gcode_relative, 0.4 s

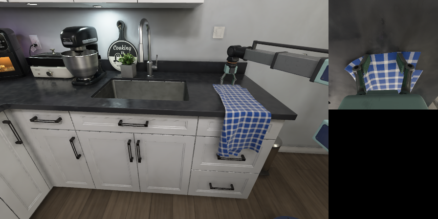R 749 365 925, 3 0 -100, -2 -100 0, 68. Base. Camera -342 764 1314, 87 5 -50, 6 -100 1

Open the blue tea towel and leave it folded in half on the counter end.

G91 G1 X0.0 Y0.0 Z0.0 A0.0 B0.0 C0.0 S68.1
